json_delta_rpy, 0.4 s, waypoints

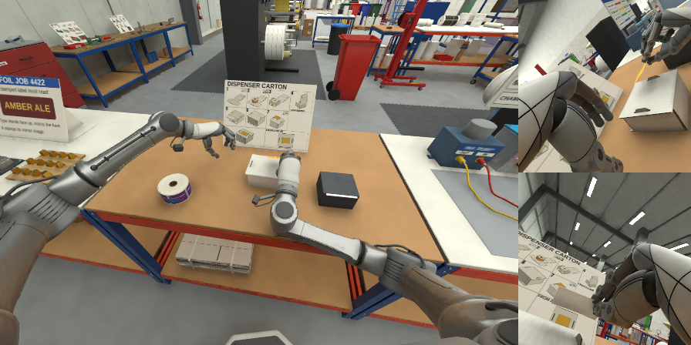R 659 -150 985, 89 -18 -42, 38 -23 90, 0, tips 17 41 134, 26 53 135, 6 54 135, -11 47 60. L 736 60 987, 14 -40 -91, -31 85 -42, 51, tips 11 -5 133, 25 -72 135, 6 -72 136, -10 -56 129. Base. Camera 138 -8 1427, 72 -7 -69, -9 -100 0

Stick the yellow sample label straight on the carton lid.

{"right": {"position": {"x": -0.3, "y": 0.2, "z": -0.2}, "rotation": {"roll": 0.0, "pitch": 0.7, "yaw": -0.1}, "thumb": {"thumb_x": -3.0, "thumb_y": 13.9, "thumb_z": -5.0}, "index": {"index_x": -1.7, "index_y": -5.5, "index_z": -2.0}, "middle": {"middle_x": -0.6, "middle_y": -4.2, "middle_z": -2.1}, "ring": {"ring_x": 0.0, "ring_y": 0.1, "ring_z": 0.0}}, "left": {"position": {"x": -0.7, "y": 0.0, "z": 0.6}, "thumb": {"thumb_x": 1.8, "thumb_y": 0.0, "thumb_z": 0.2}, "index": {"index_x": -0.6, "index_y": -0.1, "index_z": -0.1}, "middle": {"middle_x": 0.0, "middle_y": 0.1, "middle_z": 0.0}, "ring": {"ring_x": 0.0, "ring_y": -0.3, "ring_z": 0.4}}, "base": {"forward": 0.3, "left": 0.0, "turn_left": 0.0}}
